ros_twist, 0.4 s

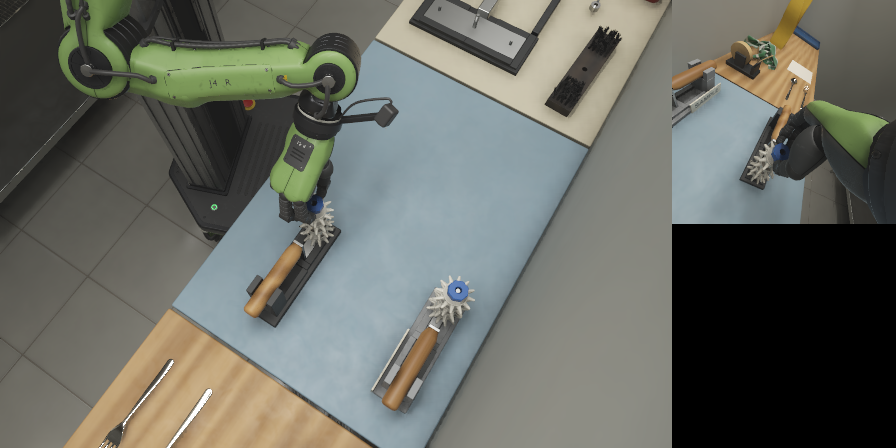R 322 -418 150, 8 1 -100, -40 -92 -5, 23, tips 14 27 124, 24 66 125, 6 64 125, -10 41 57. Base. Camera 438 -731 916, -9 35 -93, 98 22 -1

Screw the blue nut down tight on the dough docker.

twist: {linear: {x: 0.001, y: -0.003, z: 0.003}, angular: {x: -0.13, y: 0.06, z: 1.72}}
gripper: {position: 0.038}
thumb: {thumb_x: 0.001, thumb_y: -0.021, thumb_z: 0.001}
index: {index_x: 0.001, index_y: 0.020, index_z: 0.000}
middle: {middle_x: 0.000, middle_y: 0.023, middle_z: 0.001}
ring: {ring_x: 0.000, ring_y: -0.003, ring_z: 0.009}
cmd_vel: {linear: {x: 0.000, y: 0.000}, angular: {z: 0.000}}
